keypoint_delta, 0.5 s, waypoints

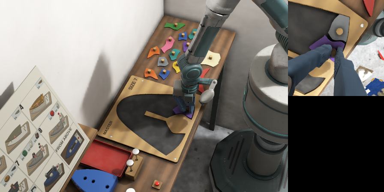R 123 1302 975, 4 100 0, 98 -4 -17, 13. Camera 1336, -4 78 63, 100 5 0

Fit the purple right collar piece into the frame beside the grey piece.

R500500502505500500496500501
